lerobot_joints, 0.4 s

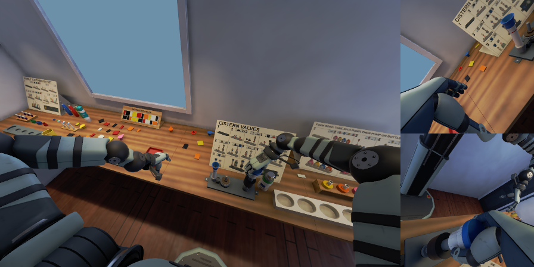R joints 113 12 13 71 -28 -62 -103, 510 -130 183, 0 0 -100, -54 84 0, 34, tips 13 16 104, 18 63 105, 3 62 105, -10 58 102. L joints 148 64 14 135 35 27 -45, 416 288 192, 0 -1 -100, -100 9 0, 81, tips 13 10 103, 18 -89 104, 3 -89 105, -11 -90 102. Torso joints 834. Base. Head 16 44. Camera 134 24 751, 69 20 -70, 28 -96 0
{"right_j1.pos": 112.9, "right_j2.pos": 12.5, "right_j3.pos": 13.2, "right_j4.pos": 71.0, "right_j5.pos": -27.8, "right_j6.pos": -62.4, "right_j7.pos": -103.3, "right_grip.pos": 42, "right_thumb_x.pos": 13.1, "right_thumb_y.pos": 16.0, "right_thumb_z.pos": 104.2, "right_index_x.pos": 17.9, "right_index_y.pos": 62.7, "right_index_z.pos": 105.1, "right_middle_x.pos": 2.9, "right_middle_y.pos": 61.9, "right_middle_z.pos": 104.9, "right_ring_x.pos": -10.5, "right_ring_y.pos": 57.6, "right_ring_z.pos": 101.7, "left_j1.pos": 147.6, "left_j2.pos": 64.3, "left_j3.pos": 13.8, "left_j4.pos": 135.2, "left_j5.pos": 34.6, "left_j6.pos": 26.7, "left_j7.pos": -45.2, "left_grip.pos": 100, "left_thumb_x.pos": 12.6, "left_thumb_y.pos": 10.3, "left_thumb_z.pos": 103.3, "left_index_x.pos": 17.8, "left_index_y.pos": -89.0, "left_index_z.pos": 104.3, "left_middle_x.pos": 3.4, "left_middle_y.pos": -89.5, "left_middle_z.pos": 105.3, "left_ring_x.pos": -10.6, "left_ring_y.pos": -90.1, "left_ring_z.pos": 102.1, "t1.pos": 834.1, "forward.pos": 0.0, "left.pos": 0.0, "turn_left.pos": 0.0, "pan.pos": 16.0, "tilt.pos": 43.9}

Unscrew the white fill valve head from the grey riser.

{"right_j1.pos": 120.8, "right_j2.pos": 19.0, "right_j3.pos": 13.5, "right_j4.pos": 89.3, "right_j5.pos": -19.3, "right_j6.pos": -36.4, "right_j7.pos": -87.8, "right_grip.pos": 63, "right_thumb_x.pos": 12.4, "right_thumb_y.pos": 7.4, "right_thumb_z.pos": 104.2, "right_index_x.pos": 18.0, "right_index_y.pos": 71.8, "right_index_z.pos": 105.1, "right_middle_x.pos": 2.9, "right_middle_y.pos": 69.2, "right_middle_z.pos": 105.0, "right_ring_x.pos": -10.5, "right_ring_y.pos": 70.1, "right_ring_z.pos": 101.8, "left_j1.pos": 147.8, "left_j2.pos": 64.4, "left_j3.pos": 13.7, "left_j4.pos": 135.3, "left_j5.pos": 34.7, "left_j6.pos": 26.7, "left_j7.pos": -45.2, "left_grip.pos": 100, "left_thumb_x.pos": 12.6, "left_thumb_y.pos": 10.3, "left_thumb_z.pos": 103.3, "left_index_x.pos": 17.8, "left_index_y.pos": -89.0, "left_index_z.pos": 104.3, "left_middle_x.pos": 3.4, "left_middle_y.pos": -89.5, "left_middle_z.pos": 105.3, "left_ring_x.pos": -10.6, "left_ring_y.pos": -90.1, "left_ring_z.pos": 102.1, "t1.pos": 834.0, "forward.pos": 0.1, "left.pos": 0.2, "turn_left.pos": 0.0, "pan.pos": 16.0, "tilt.pos": 43.9}
